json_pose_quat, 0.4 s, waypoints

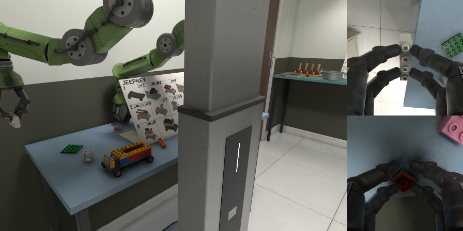R 534 -50 24, 5 0 -100, 12 99 1, 10, tips 19 -13 146, 18 13 146, -18 13 146, -18 -15 148. L 434 433 181, 0 1 -100, 9 -100 -1, 9, tips 18 13 145, 18 -13 145, -18 -12 145, -18 13 145. Base. Camera -461 535 413, 69 -66 -31, -69 -72 0
{"right": {"position": [0.534, -0.050, 0.024], "rotation": [0.024, 0.061, 0.998, 0.002], "gripper": 0.010, "thumb": [0.019, -0.013, 0.146], "index": [0.018, 0.013, 0.146], "middle": [-0.018, 0.013, 0.146], "ring": [-0.018, -0.015, 0.148]}, "left": {"position": [0.434, 0.433, 0.181], "rotation": [0.003, -0.999, -0.044, -0.001], "gripper": 0.009, "thumb": [0.018, 0.013, 0.145], "index": [0.018, -0.013, 0.145], "middle": [-0.018, -0.012, 0.145], "ring": [-0.018, 0.013, 0.145]}, "base": [0.000, 0.000, 0.000]}

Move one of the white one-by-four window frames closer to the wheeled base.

{"right": {"position": [0.526, -0.061, 0.022], "rotation": [0.003, 0.062, 0.998, 0.000], "thumb": [0.019, -0.012, 0.146], "middle": [-0.018, 0.016, 0.148], "ring": [-0.018, -0.020, 0.149]}, "left": {"rotation": [0.001, -0.999, -0.052, 0.000], "gripper": 0.000, "thumb": [0.018, -0.006, 0.135], "index": [0.018, 0.015, 0.130], "middle": [-0.018, 0.017, 0.129], "ring": [-0.018, -0.016, 0.129]}}
